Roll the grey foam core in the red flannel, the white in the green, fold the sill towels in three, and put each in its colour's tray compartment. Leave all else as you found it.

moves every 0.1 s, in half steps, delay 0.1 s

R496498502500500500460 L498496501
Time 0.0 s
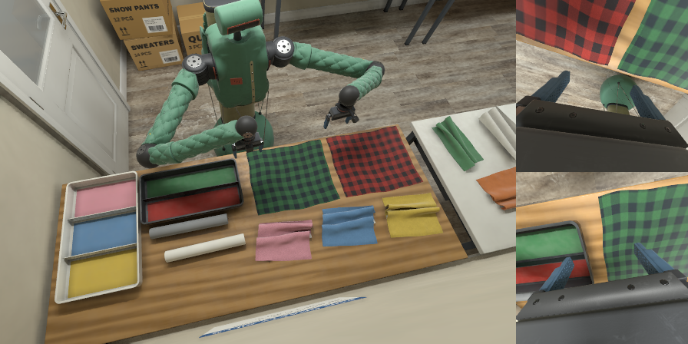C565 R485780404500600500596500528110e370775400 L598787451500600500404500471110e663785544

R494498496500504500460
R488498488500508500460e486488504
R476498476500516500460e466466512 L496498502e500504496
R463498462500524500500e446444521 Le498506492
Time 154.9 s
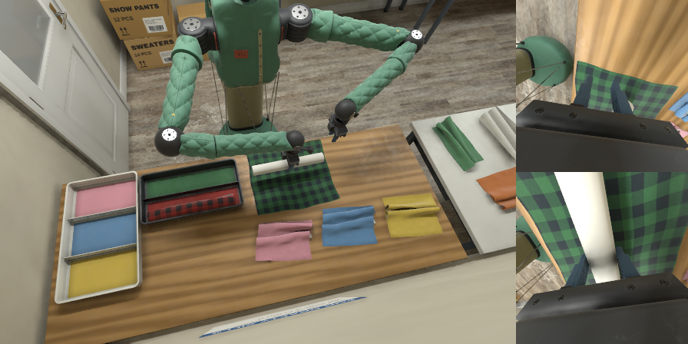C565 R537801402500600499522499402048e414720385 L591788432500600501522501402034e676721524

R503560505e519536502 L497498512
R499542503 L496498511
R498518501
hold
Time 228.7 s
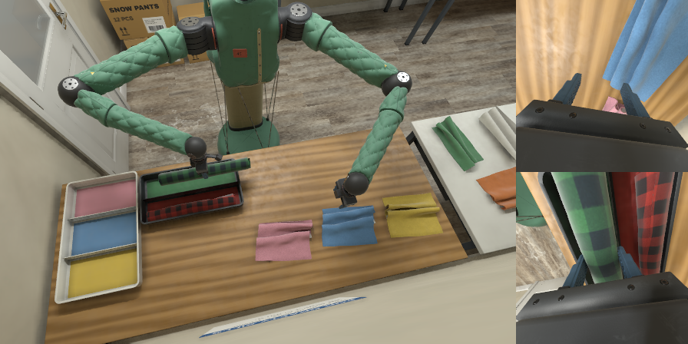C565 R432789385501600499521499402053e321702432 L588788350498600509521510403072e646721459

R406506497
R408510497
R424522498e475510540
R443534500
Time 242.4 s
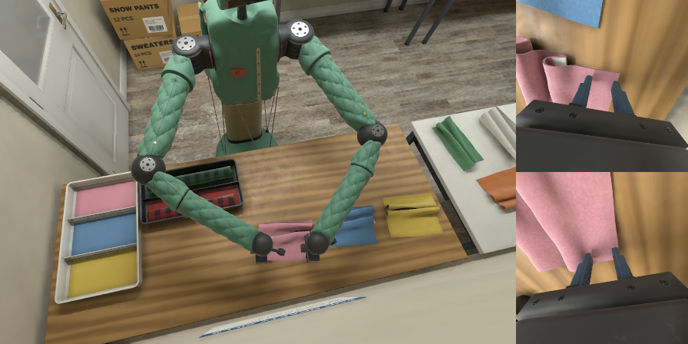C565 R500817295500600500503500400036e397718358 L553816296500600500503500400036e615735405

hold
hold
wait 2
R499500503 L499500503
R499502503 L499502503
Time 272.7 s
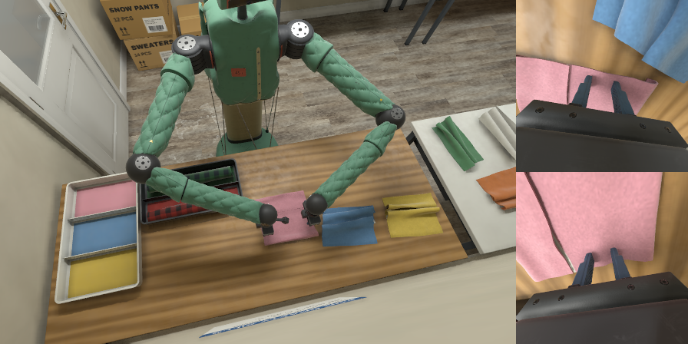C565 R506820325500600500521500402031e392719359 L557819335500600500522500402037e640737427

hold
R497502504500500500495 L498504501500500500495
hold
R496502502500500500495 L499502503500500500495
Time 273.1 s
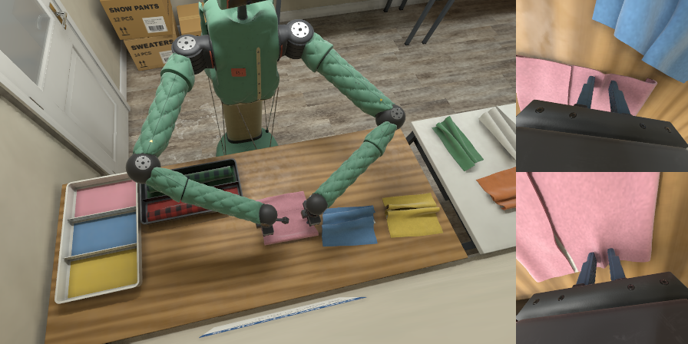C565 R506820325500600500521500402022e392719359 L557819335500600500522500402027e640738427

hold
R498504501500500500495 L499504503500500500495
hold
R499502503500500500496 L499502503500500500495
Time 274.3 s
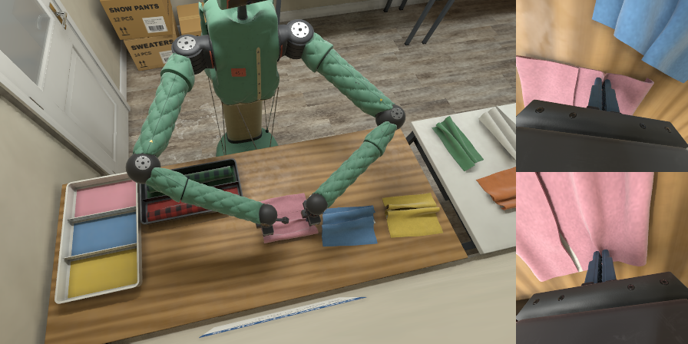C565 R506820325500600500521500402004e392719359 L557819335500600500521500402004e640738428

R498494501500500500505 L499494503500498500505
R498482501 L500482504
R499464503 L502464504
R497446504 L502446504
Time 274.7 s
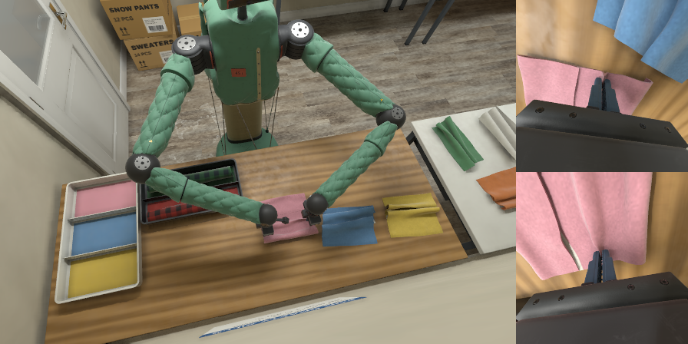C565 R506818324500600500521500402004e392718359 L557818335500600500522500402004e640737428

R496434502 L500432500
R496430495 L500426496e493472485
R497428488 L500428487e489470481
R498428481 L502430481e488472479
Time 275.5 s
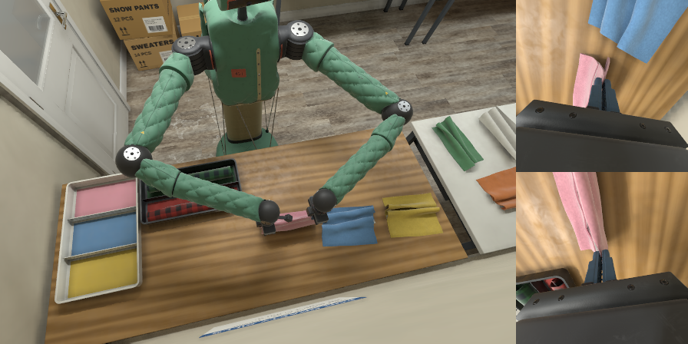C565 R506791319500600500521500402004e389705359 L558791329500600500522500402004e641726426

R501434473 L499432474
R502432471 L499430470
R502436466 L501434469e472472469
R505440463 L504438465
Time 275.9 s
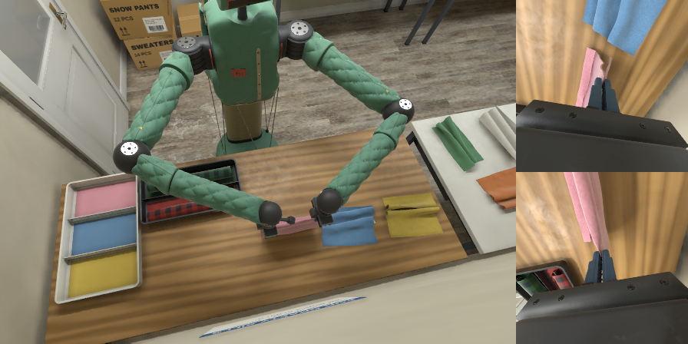C565 R506776312500600500521500402004e390697359 L558776323500600501522501402004e638719422

R506442460 L505440458
R505446458 L505444454
R502446453 L506446451
R503450450 L505448454
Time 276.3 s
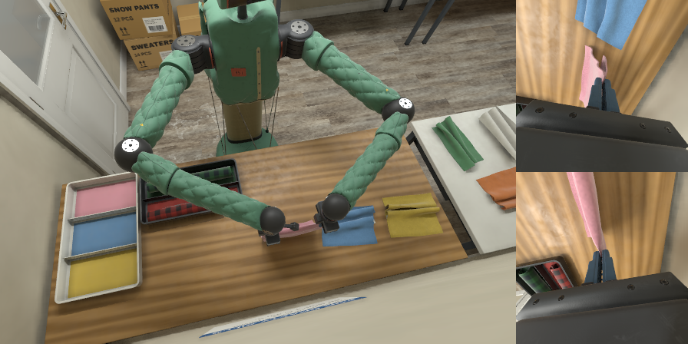C565 R508767304500600501521500402004e393694359 L560766314500600501522501402004e635714418

R505452454 L504450456
R505458463 L505458463
R503466472e531506496 L504468471e467486471
R501476479e535504495 L505476482
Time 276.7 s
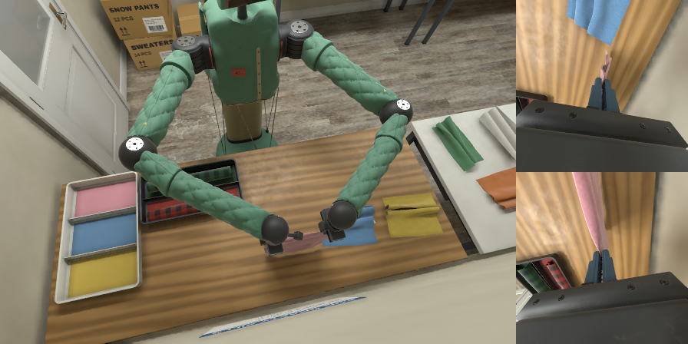C565 R509758295500600500521500402004e398691358 L561757305500600501522501402004e630710413

L501484493499500498500
hold
hold
hold
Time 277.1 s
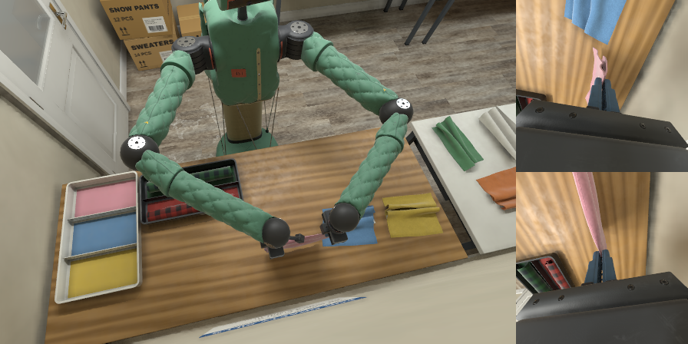C565 R509756293500600500521500402004e400690359 L561755303500600500522500402004e628708412

hold
hold
hold
hold
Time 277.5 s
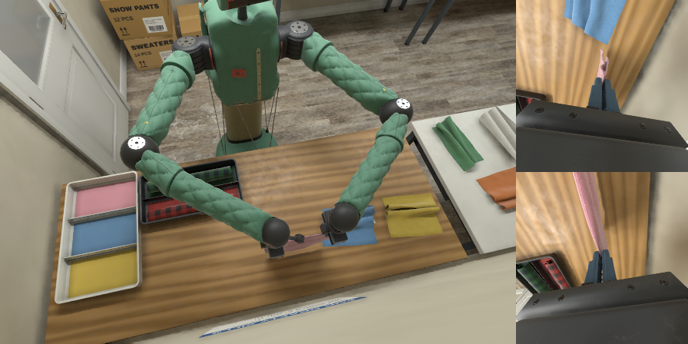C565 R509756293500600500521500402004e400690358 L561755303500600500522500402004e628708412

hold
hold
hold
hold
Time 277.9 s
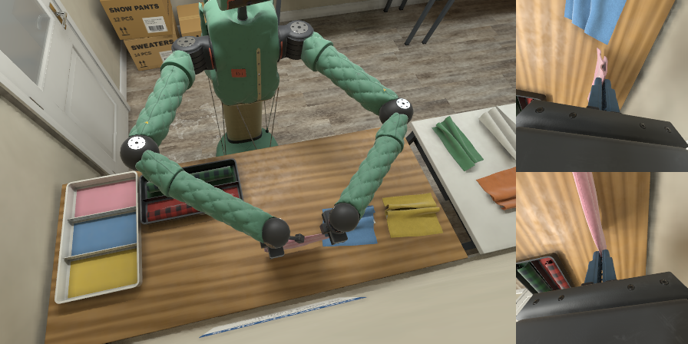C565 R509756293500600500521500402004e400690358 L561755303500600500522500402004e628708412

hold
hold
hold
hold
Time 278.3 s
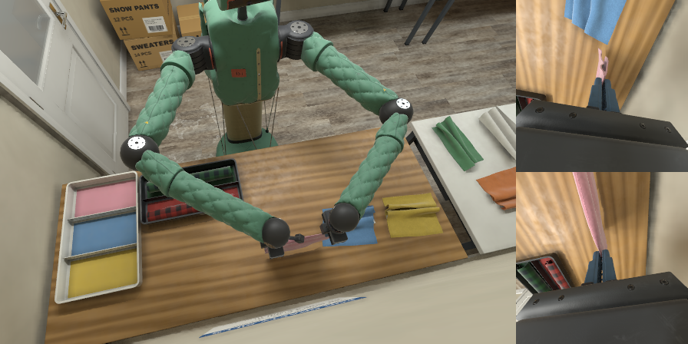C565 R509756293500600500521500402004e400690358 L561755303500600500522500402004e628708412

hold
hold
hold
hold
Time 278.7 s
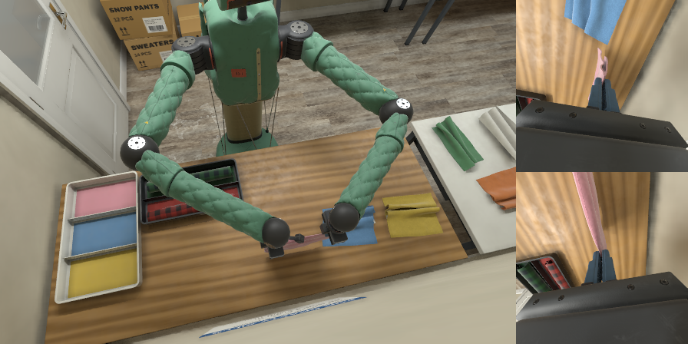C565 R509756293500600500521500402004e400690358 L561755303500600500522500402004e628708412

hold
R497504504 L497504504
R497514508 L496514506
R496526515 L495528513
R495534522 L493534523
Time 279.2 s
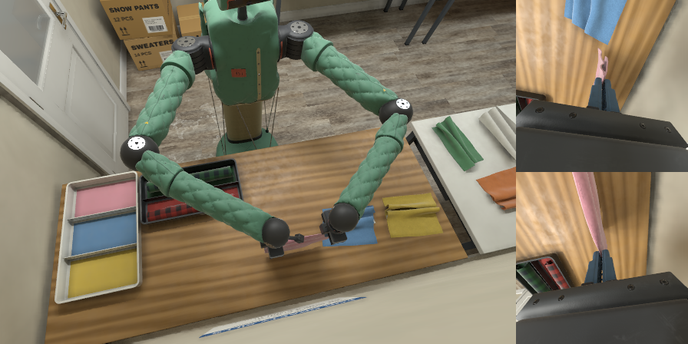C565 R509758293500600500521500402004e400690358 L561757304500600500522500402004e628708412

R491536537497500499500 L491538537497500499500
R488532550 L490534549496500500500
R487524557496500500500 L489526556496500500500
R488522559496500500500 L488522559496500500500e517518517
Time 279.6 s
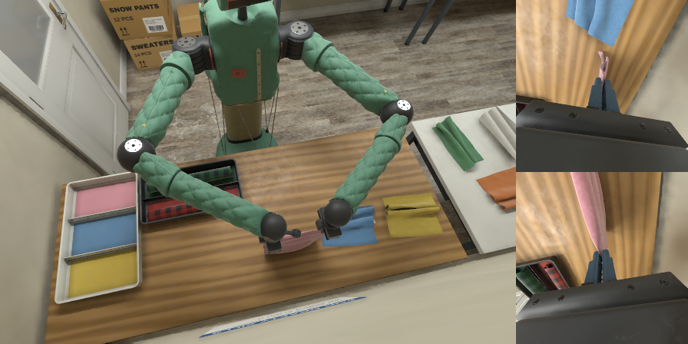C565 R508765300501600499521499402004e395693359 L560765310501600499522498402004e633713416

R488526559495500498500 L488524559497500499500e517516517
R489528556 L488524554496500500500e513516514
R489536556497500499500 L485532553496500500500
R490528549495500498500 L488526550495500498500
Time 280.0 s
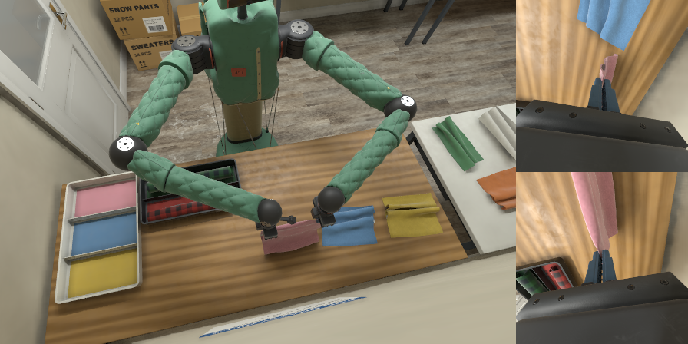C565 R506771311501600495521495402004e388695360 L558771322501600495522495403004e639715422

R488536550495500498500 L490536553495500498500
R490536549495500498500 L491536553495500498500
R492536548495500498500 L492536550496500500500
R492540550493500499500 L491540546496500500500
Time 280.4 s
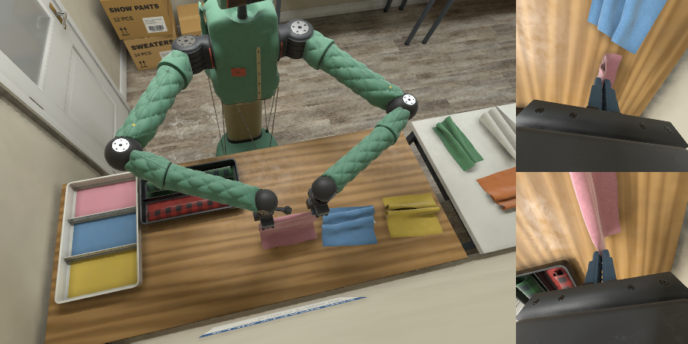C565 R504778321502600492521491403004e383697361 L556777332502600491522491403004e643719428

R492542550 L491540546495500498500e511520515
R492540548495500498500e499520498 L491540546493500499500e510518513
R491538546493500499500 L491540546493500499500
R489538547493500499500 L492540548493500499500
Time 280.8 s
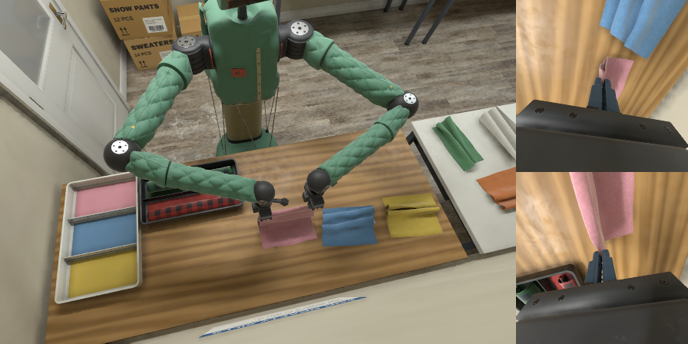C565 R503787331503599488521487403004e381700362 L554786341503599487522487403004e647722432

R489538547493500499500 L491540546492500497500
R488538545490500498500 L490538544490500498500
R488540545488500497500 L491540546490500498500
R490542544488500497500 L492538545488500497500
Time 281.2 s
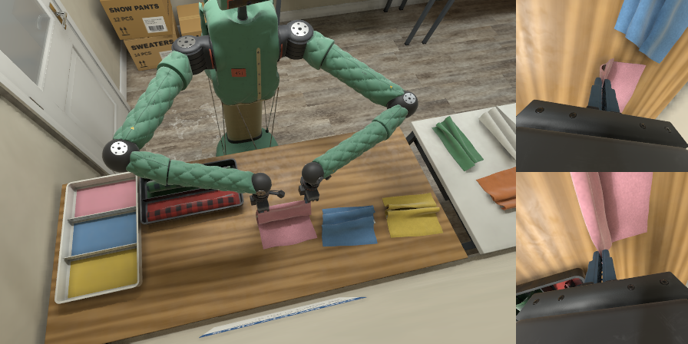C565 R501796340504598482521481404004e378703363 L552795350504598482522481404004e650727437

R491540546488500497500 L490540544487500495500e507522515
R491540546486500498500 L487540543485500496500
R490538544485500496500 L488538541485500496500
R490542544485500496500 L489540543486500498500
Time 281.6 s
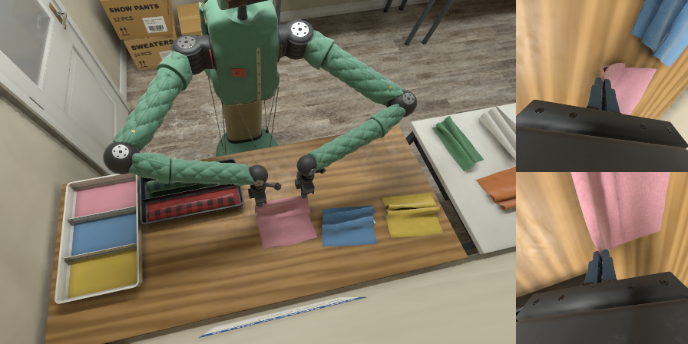C565 R499804349506596473520472406004e377708363 L551803359506596473521472406004e652731442

R492538544485500496500e505532497 L489538543486500498500e504556527
R491536546483500497500 L488536545485500496500e502572532
R490528544483500497500 L491530546482500495500e501582539
R491522542486500498500 L491520542485500496500e501582544
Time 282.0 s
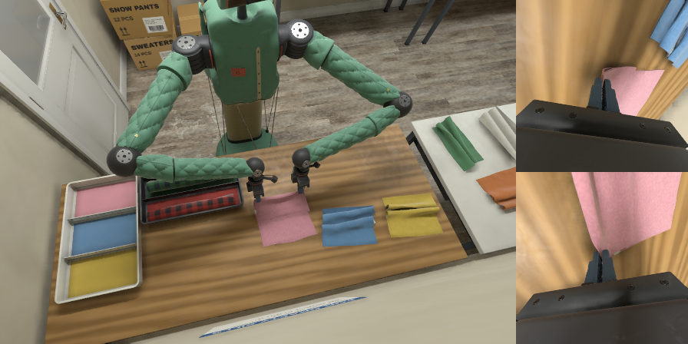C565 R497813357508592462519461410004e377714363 L549812368508593463520462410004e654742448

R491514533488500499500 L494512534488500497500e498568538
R493508523492500497500 L493506523490500498500e496546524
L494504511e496524511
R497500504
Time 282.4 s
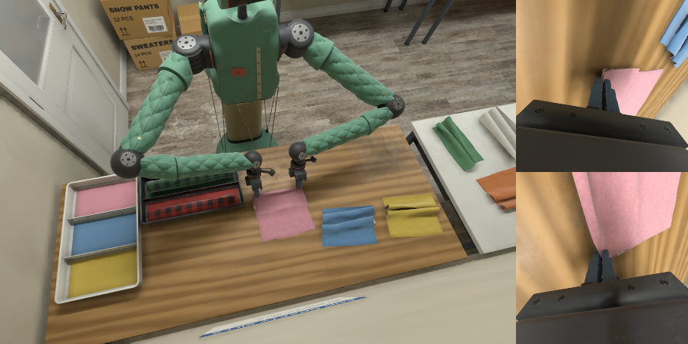C565 R496817364510589455519454413004e377719363 L548815375510589455520454414004e654755456

hold
R498500501498500501500 L499498503
hold
hold
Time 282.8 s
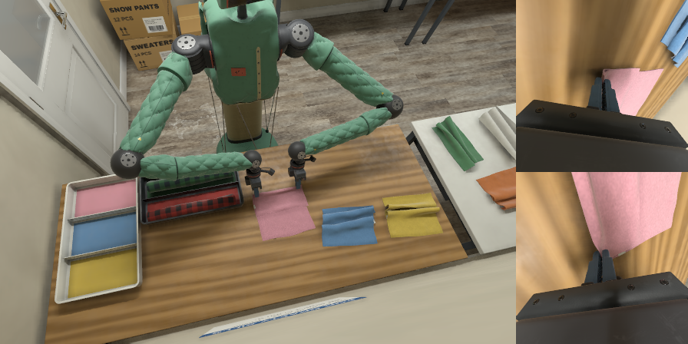C565 R496817365510588454518453414004e377719363 L547816375510588454520453414004e654756457

R499496503500500500528 L498498501500500500528
hold
hold
hold
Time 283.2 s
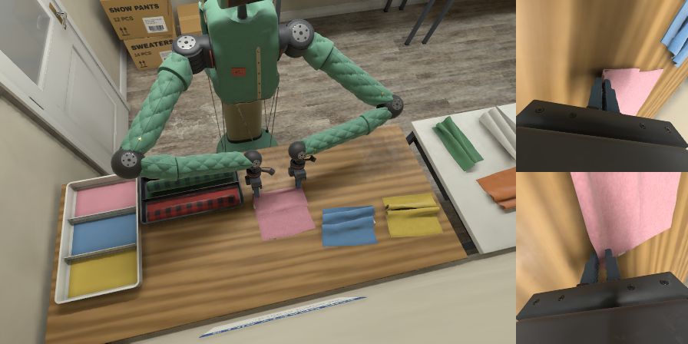C565 R496817365510588454519453414025e378719363 L547816375510588454520453414004e654756457

hold
hold
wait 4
R496496502 L499494503
R496488502504500500500 L497486504504500500500e496504495
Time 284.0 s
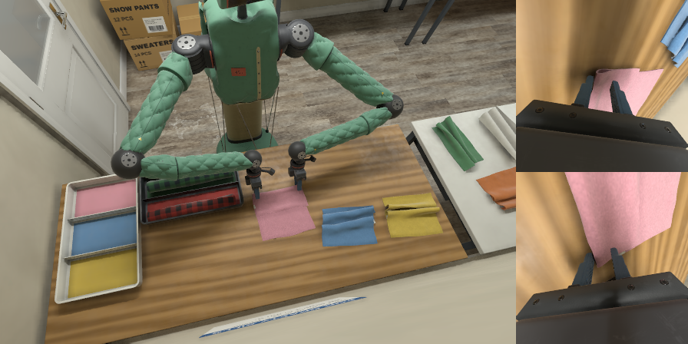C565 R496817365510588454519453414032e378719363 L547816375510588454520453414032e654756457

R498478501510500502500 L499478503510500502500e495508494
R503466488518500505500 L502468490517500503500e492510488
R508462474524500504500 L510462473524500504500e490498478
R512458459527500505500 L509458458527500505500e486482465
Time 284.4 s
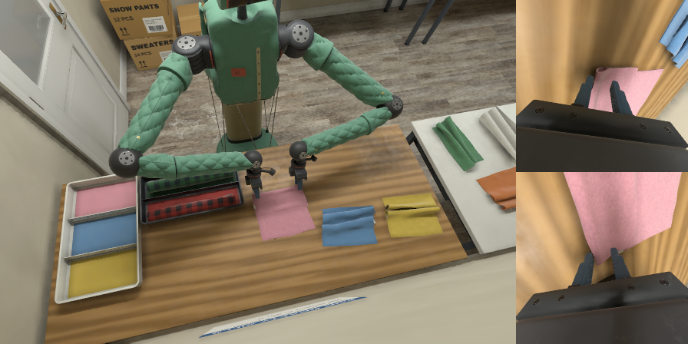C565 R496814364508591460519459411032e377716363 L548812375509591460520459411032e654756456

R514460449529500504500 L511458448528500507500e483476455
R514466445527500505500 L514466445527500505500e481480454
R514472440524500504500 L517472441524500504500e478486453
R516480435520500504500 L514482436520500504500e474490453
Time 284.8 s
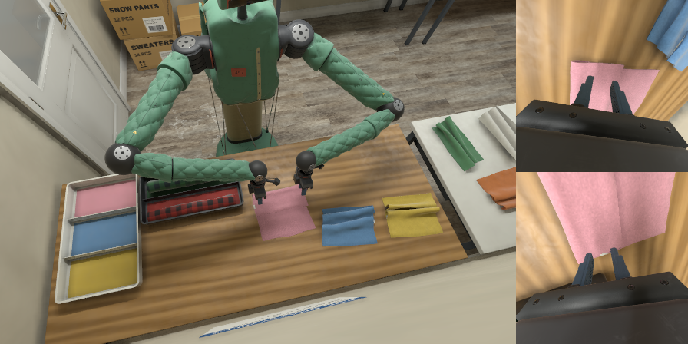C565 R499806354505598478520478405032e378709362 L551805365505598479522478405032e651752449

R516494431517500503500 L513492434515500504500
R514498431514500502500 L513496432512500503500
R513502432512500503500 L514498431512500501500
R513502432512500501500 L514500430512500501500
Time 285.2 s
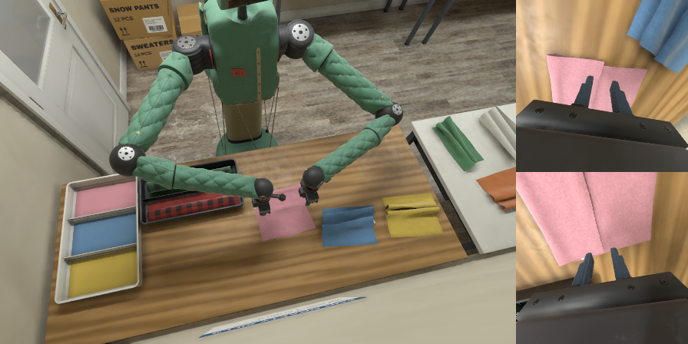C565 R503804340502600492521491403032e383708361 L554803351502600491522491403032e647750441

R514504431510500502500e545518488 L513504432512500501500e461500450
R509510434507500501500e545520488 L512512437510500502500e461502454
R508516446505500502500 L510516445e465506463
R504516461 L508514461
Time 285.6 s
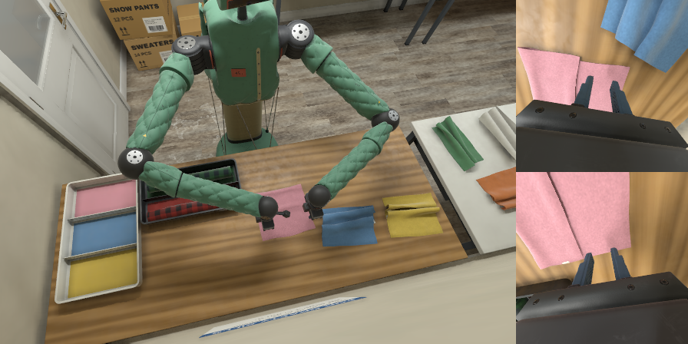C565 R506806325501600499521499402032e390710359 L557805336500600500522500402032e640750432

R504510476 L503510474
R501504488
L499500498
L498498501500500500500
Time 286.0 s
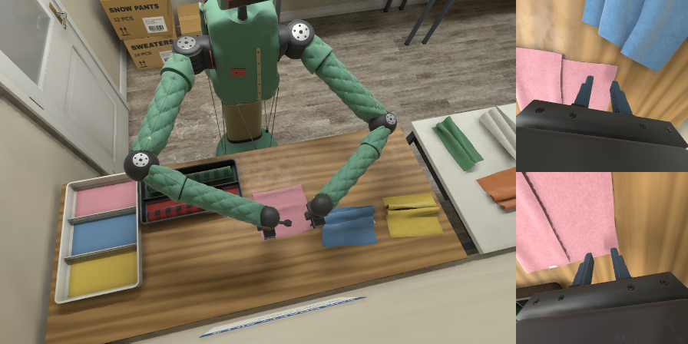C565 R507809319500600501521501402032e393712358 L558808330500600500522500402032e638751430

L498498501
hold
R500504500500498500500 L498502501
R501510497 L500510500
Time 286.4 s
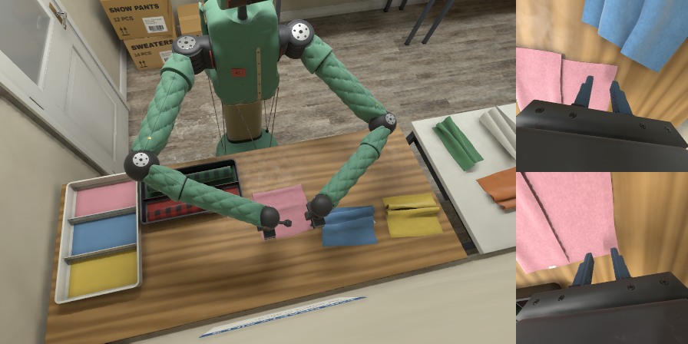C565 R507809319500600500521500402032e393712358 L559808330500600500522500402032e637751430

R503520496500498500500 L502520499500498500500
R502528495499496498500 L501528497500496500500
R502532495 L500534496500496500500
R501530493 L498532496
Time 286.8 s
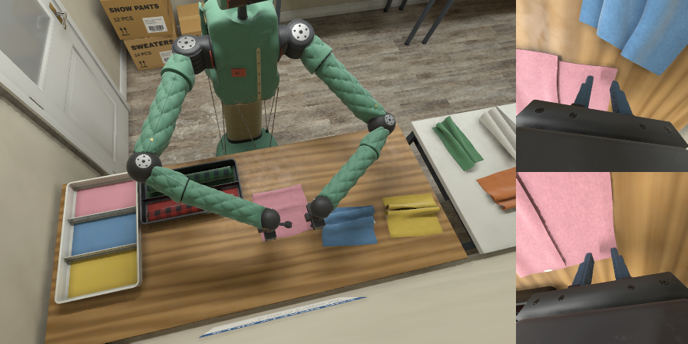C565 R507813318500600501523501403032e394715358 L559812329500600501523501403032e637753430

R501524497500498500500 L499524498499498498500
R501518502 L499516503
R499506503
L499500503
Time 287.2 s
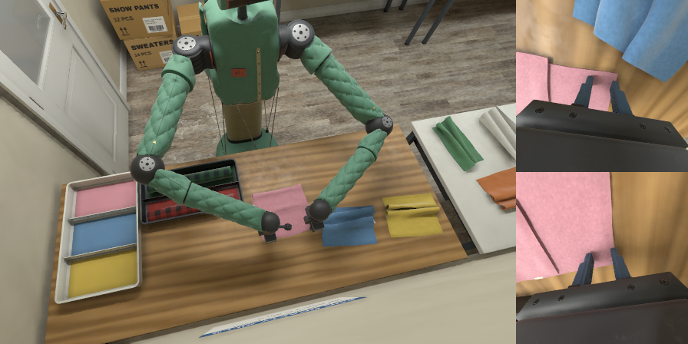C565 R508819317500600501524501403032e396719358 L559818328501600501525500403032e636756430

hold
hold
R498498501
R498500501 L498500501
R498502501 L498502501
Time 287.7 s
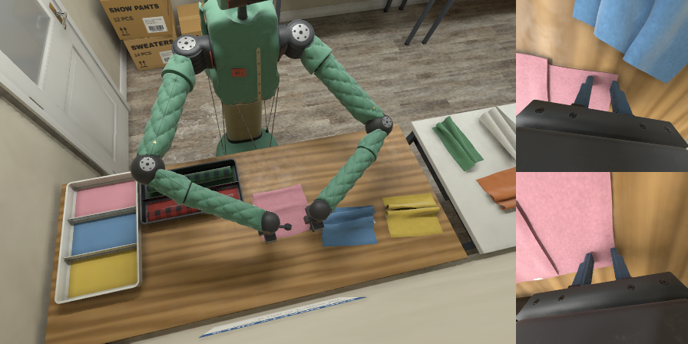C565 R508819317500600500524500403032e396719358 L559819329501600500525500403032e636756430

R498504501 L498502501
R499504503 L498502501
L498504501
R498504501
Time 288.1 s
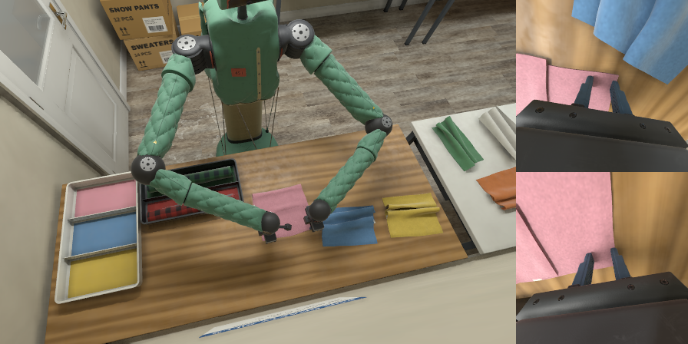C565 R508820317500600500524500403032e396719358 L559819329501600500525500403032e635756430

hold
hold
R499504503500500500495 L498504501500500500495
hold
L499502503
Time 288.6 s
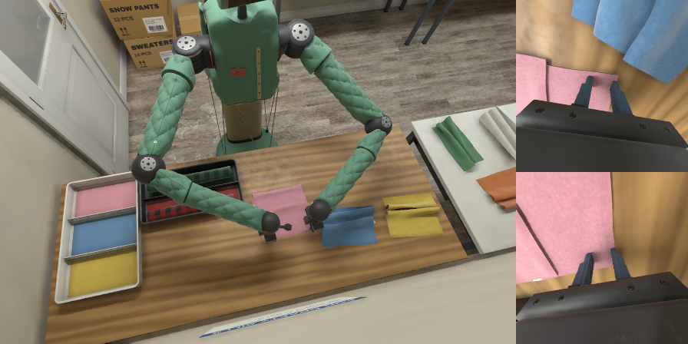C565 R508820317500600501524500403032e396719358 L559819328501600501525500403032e635756430

R496502502500500500495 L499502503498500501495
hold
R497504504500500500495 L498502501500500500495
hold
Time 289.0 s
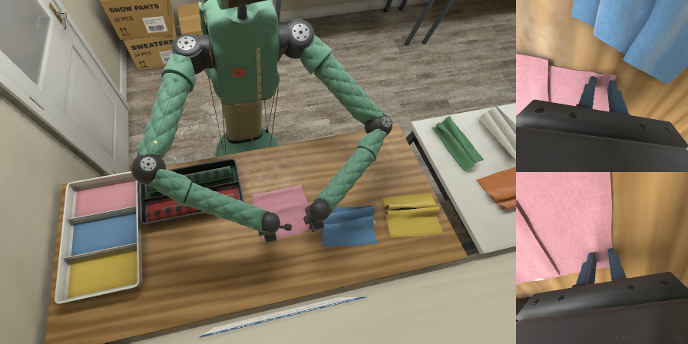C565 R508820317500600501524500403019e396719358 L559819329500600500524500403019e635756430

R497502504500500500495 L498502501500500500495
hold
R496504502500500500495 L499502503500500500495
hold
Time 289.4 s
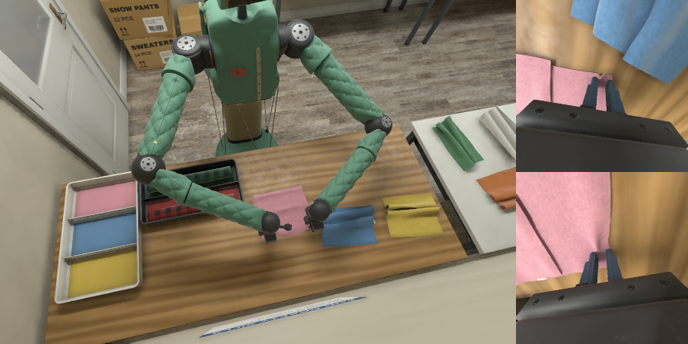C565 R508820317500600500524500403013e396719358 L559819328500600500524500403013e635756430

R497502504500500500496 L499504503500500500496
L499502503
hold
R498504501500500500497
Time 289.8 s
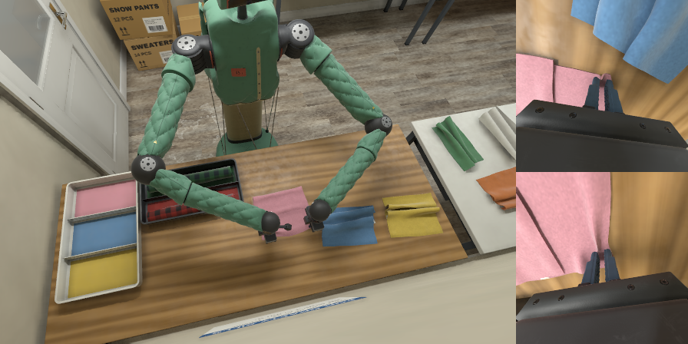C565 R508820317500600500524500403010e396719358 L559819328500600500524500403011e635756430

L499502503500500500497
hold
L499504503499500498497
R496504502500500500497
hold
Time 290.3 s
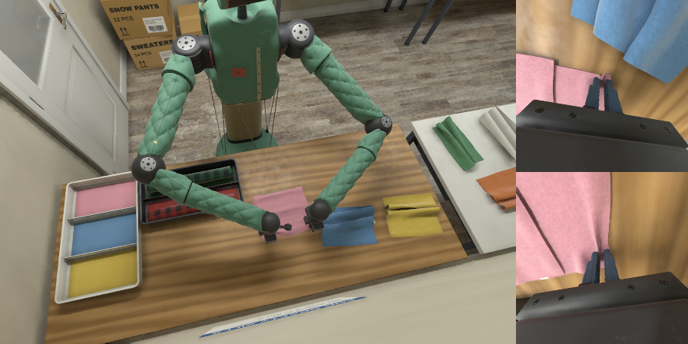C565 R508820317500600500524500403009e396719358 L559819328500600500524500403010e635756430

hold
L499502503502500499495
hold
R497502504
